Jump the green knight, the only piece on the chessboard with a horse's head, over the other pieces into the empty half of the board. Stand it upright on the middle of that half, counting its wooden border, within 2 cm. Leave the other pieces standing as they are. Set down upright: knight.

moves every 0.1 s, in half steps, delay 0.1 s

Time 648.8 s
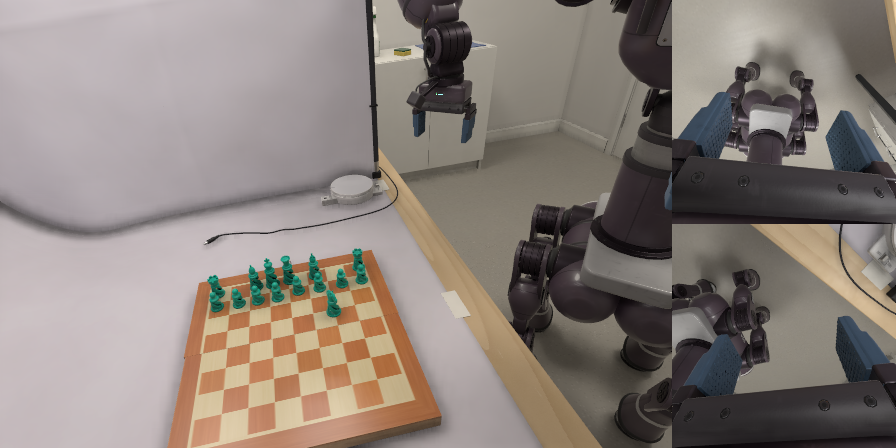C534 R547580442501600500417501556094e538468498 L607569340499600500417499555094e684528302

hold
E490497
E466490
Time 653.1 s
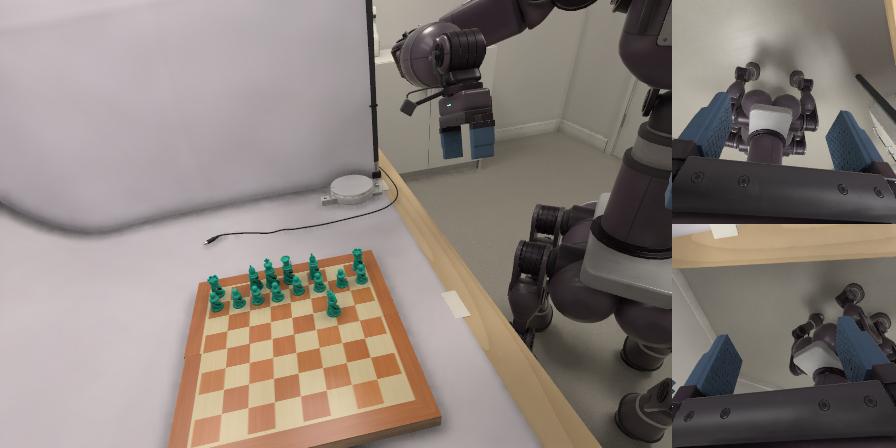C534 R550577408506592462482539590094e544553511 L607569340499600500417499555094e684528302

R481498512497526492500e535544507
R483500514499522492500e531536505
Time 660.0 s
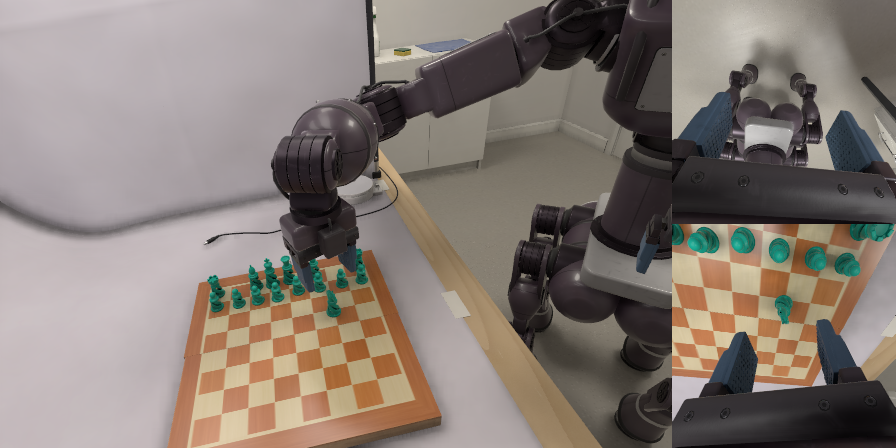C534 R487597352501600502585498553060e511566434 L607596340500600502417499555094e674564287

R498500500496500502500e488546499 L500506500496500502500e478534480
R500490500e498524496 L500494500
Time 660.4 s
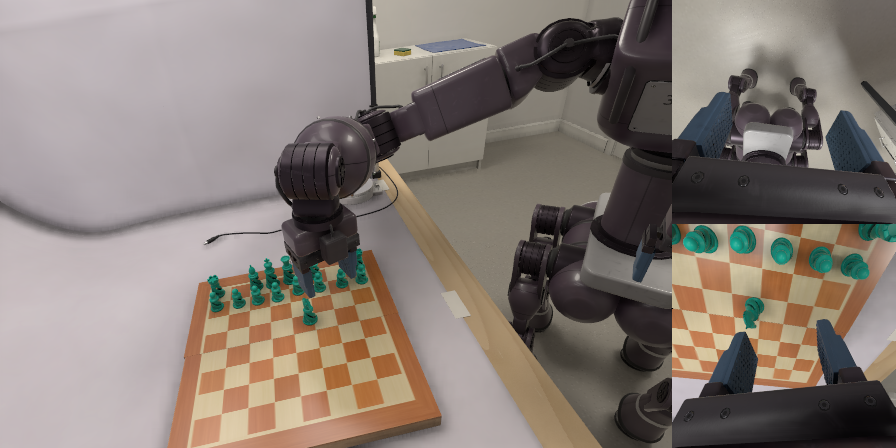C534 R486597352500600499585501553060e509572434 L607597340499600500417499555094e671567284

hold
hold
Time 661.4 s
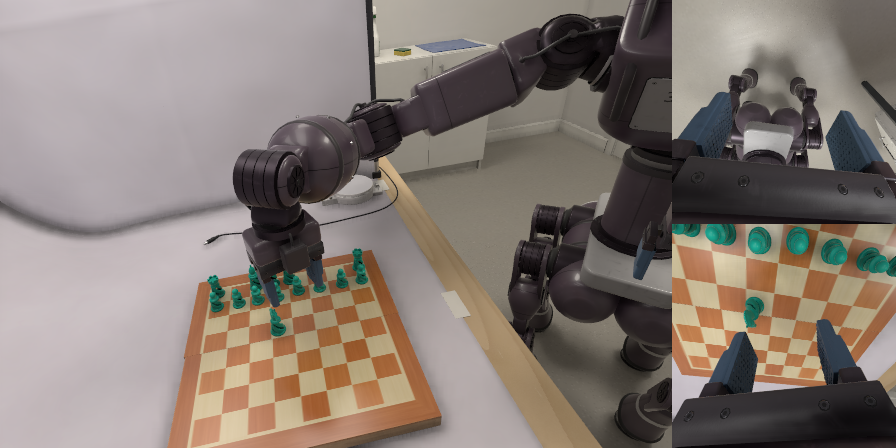C534 R470598346500600500585500553060e509566421 L607598340499600500417499555094e671568285

R462504486 L500500500
R479502492
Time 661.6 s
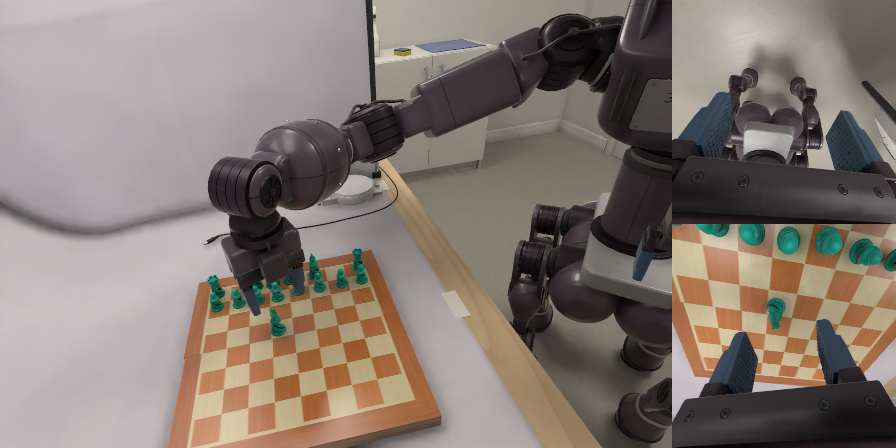C534 R465598344500600500585500553060e509565417 L607598340499600500417499555094e671567285

hold
hold
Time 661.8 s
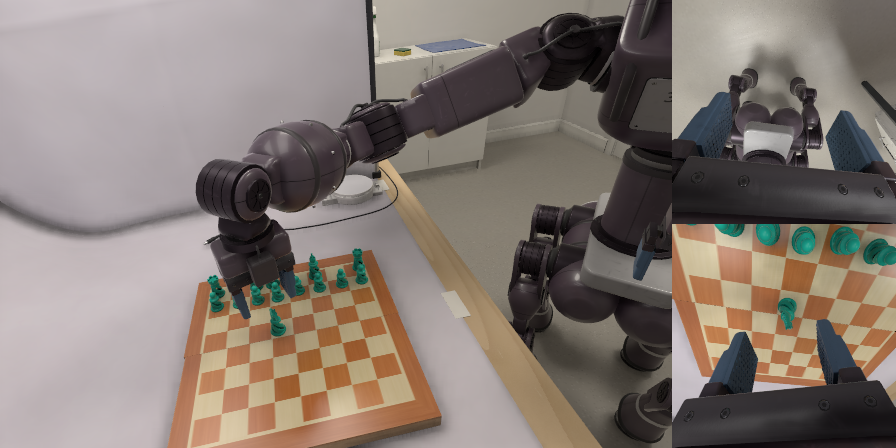C534 R463599343500600500585500553060e509564416 L607598340499600500417499555094e671568285

hold
R504518502
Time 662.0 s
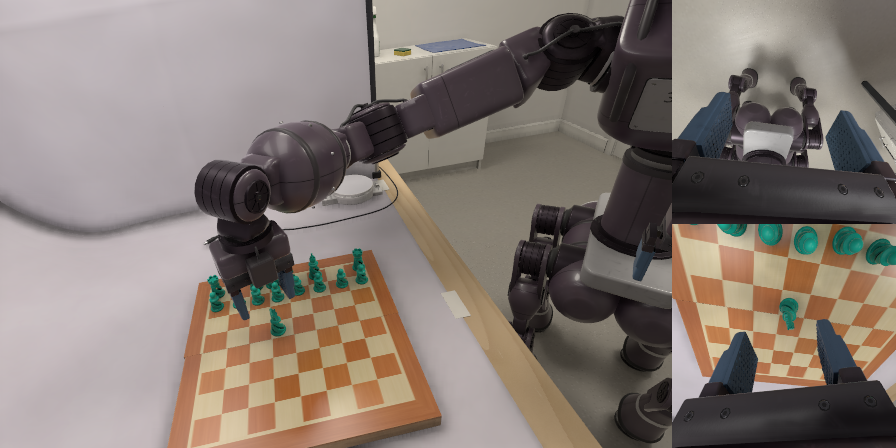C534 R463598343500600500585500553060e509564416 L607598340499600500417499555094e671568285

R508536503
R506550501
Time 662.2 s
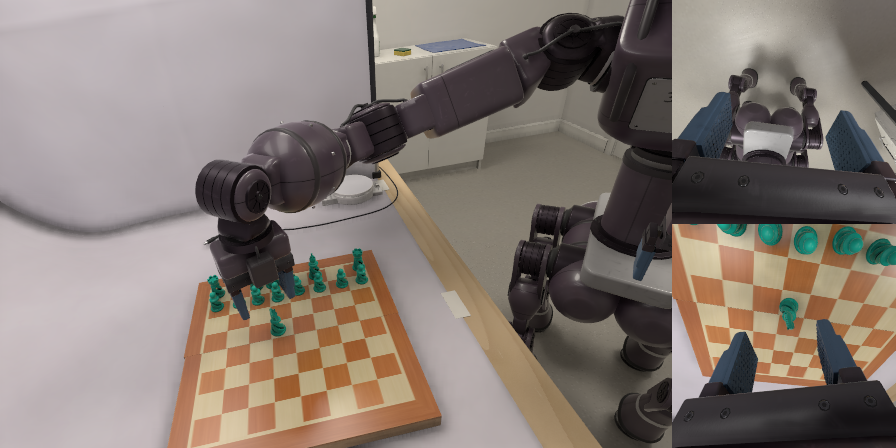C534 R464601344500600500585500553060e510566417 L607598340499600500417499555094e671568285

R502550500500500500460
R502540500500500500460
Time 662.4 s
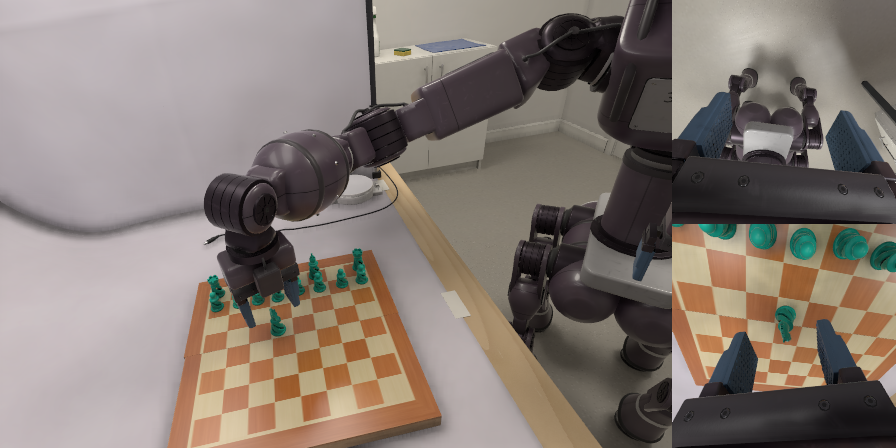C534 R464606344500600500585500553060e510569417 L607598340499600500417499555094e671568285

R500528502500500500460
R500512500
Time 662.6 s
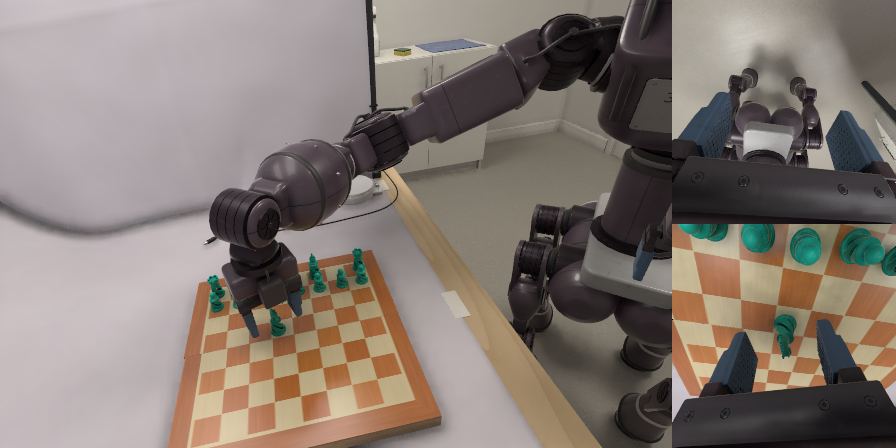C534 R465610344500600500585500553060e511570417 L607598340499600500417499555094e671568285

R500504500500500500460
R500500500500500500467
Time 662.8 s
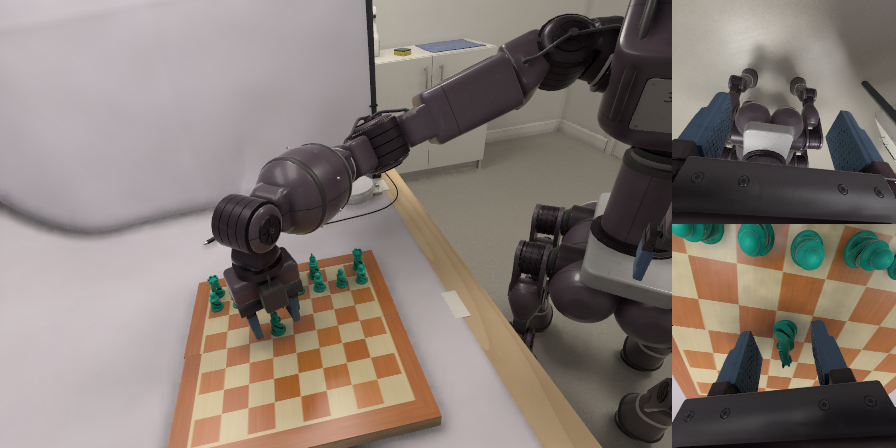C534 R465611344500600500585500553036e511570417 L607598340499600500417499555094e671568285

hold
hold
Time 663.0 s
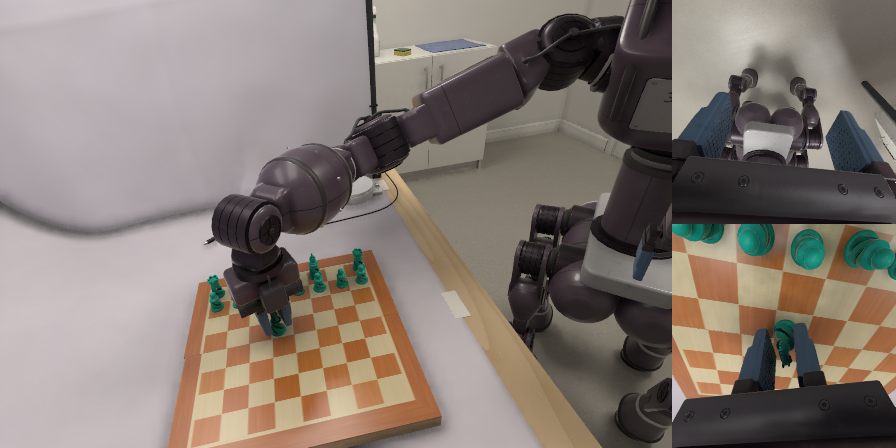C534 R464611344500600500585500553015e511570417 L607598340499600500417499555094e671568285

hold
R500486500500500500495
R500468500500500500504
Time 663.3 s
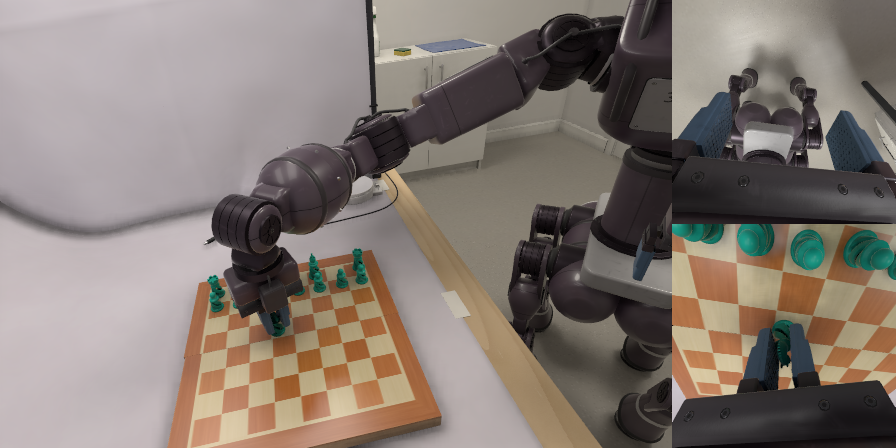C534 R465611344500600500585500553015e511570417 L607598340499600500417499555094e671568285

R502444500
R504432498
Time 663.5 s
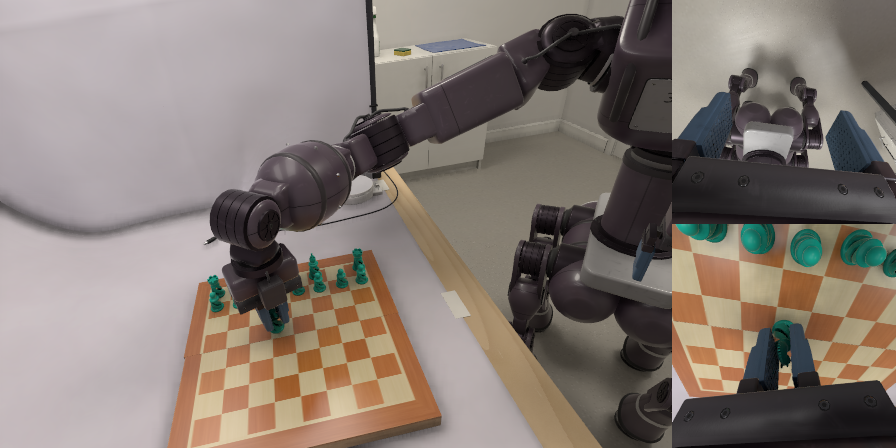C534 R465606344500600500585500553015e510568417 L607598340499600500417499555094e671568285

R505434489
R508450481
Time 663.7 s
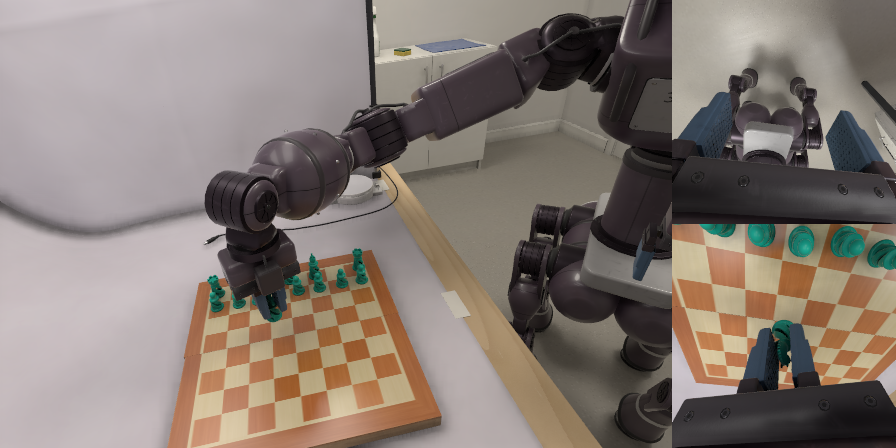C534 R465599343500600500585500553015e510565416 L607598340499600500417499555094e671568285

R507472485
hold
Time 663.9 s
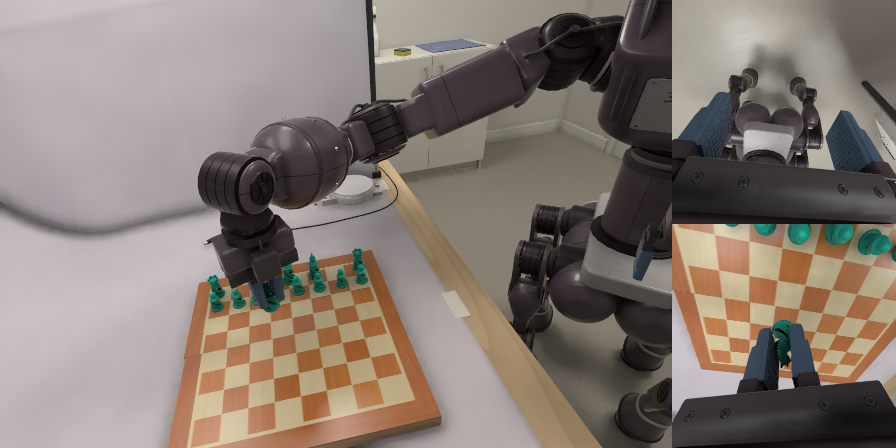C534 R466594341500600500585500553015e510563415 L607598340499600500417499555094e671568285

hold
hold
